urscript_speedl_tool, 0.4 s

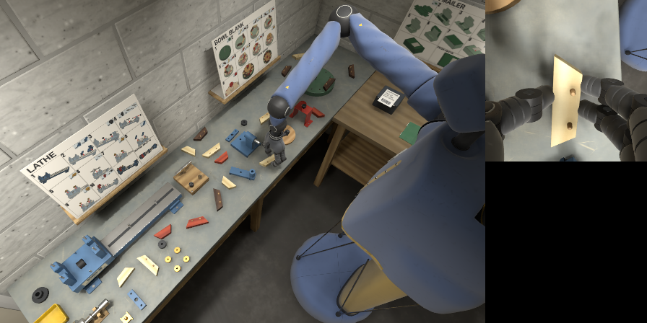R 145 1219 795, 0 100 0, 58 0 -82, 24, tips 0 -23 175, 15 23 178, -15 23 177. Base. Camera 2106, 0 84 54, 100 0 0

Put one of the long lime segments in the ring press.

speedl(in_tool([0.067, 0.005, -0.133, 0.00, -0.01, 0.16]), a=5)
rq_move(240)
set_thumb([0.000, 0.000, 0.000])
set_index([0.000, 0.000, 0.000])
set_middle([0.000, 0.000, 0.000])
set_base([0.000, 0.000, 0.000])
